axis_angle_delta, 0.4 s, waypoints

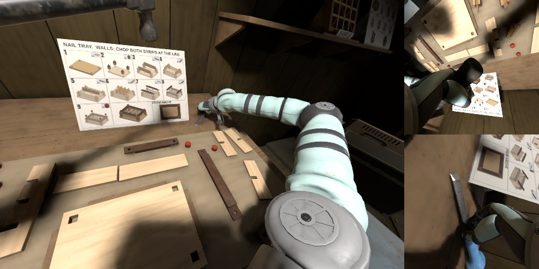R 612 -522 16, 34 -54 -77, 85 53 -1, 9, tips 14 28 104, 18 48 105, 4 52 106. L 476 62 338, 97 -6 -22, 22 52 82, 0, tips 16 -52 82, 17 -31 62, 3 -34 65. Base. Head -42 30. Camera 190 -62 396, 51 -57 -64, -64 -75 16

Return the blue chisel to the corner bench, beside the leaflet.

right position: 3.1 -1.5 0.2; rotation: -0.02 -0.03 1.00 13.9; gripper: 0.0; thumb: 0.0 2.2 -0.8; index: -0.2 -1.3 -0.6; middle: 0.0 -1.0 -0.4
left position: -0.1 0.0 0.1; rotation: -0.99 0.13 0.01 2.1; thumb: 0.5 -1.3 -1.7; index: 0.0 0.1 -0.4; middle: 0.0 0.2 -0.5
base: 0.0 0.0 0.0
